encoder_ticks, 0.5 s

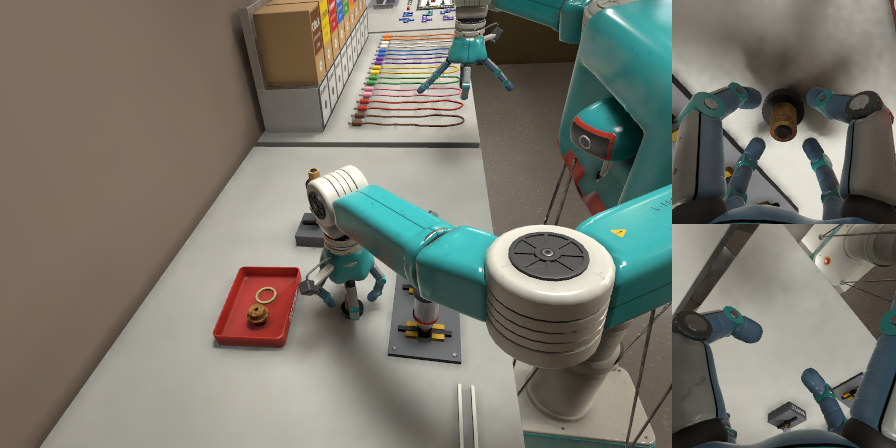R joints 78 70 -51 132 107 -100 -7, 324 -235 190, 0 0 -100, 4 100 0, 48, tips 0 -31 111, 97 0 108, 0 31 111, -95 0 110. L joints 75 50 -73 83 -93 83 63, 527 244 32, 0 0 -100, 96 27 0, 54, tips 0 33 123, 33 0 123, 0 -34 123, -34 0 123. Torso joints 455. Base. Camera 425 689 564, 19 -76 -63, -98 -16 -10
2932,2845,1471,3553,3261,916,1971,48,0,-31,111,97,0,108,0,31,111,-95,0,110,2898,2615,1216,2994,987,2997,2770,54,0,33,123,33,0,123,0,-34,123,-34,0,123,455,0,0,2048

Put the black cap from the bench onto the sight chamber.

2932,2845,1471,3553,3261,916,1970,48,0,-31,111,97,0,108,0,31,111,-97,0,108,2893,2612,1214,2989,983,2991,2767,54,0,34,123,33,0,123,0,-34,124,-34,0,123,455,0,0,2048
